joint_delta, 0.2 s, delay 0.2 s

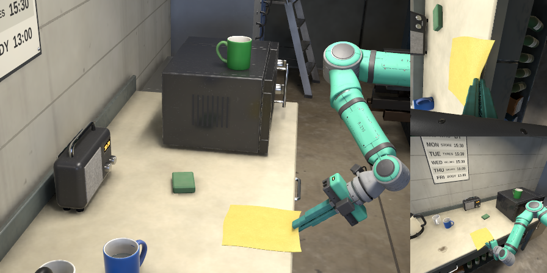R joints 15 93 -119 129 30 -93 34, 579 249 19, 77 0 -64, -64 -1 -77, 2. Camera 633 1538 852, 14 -90 -42, -99 -16 2

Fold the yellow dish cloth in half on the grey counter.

R498496497501496496503498
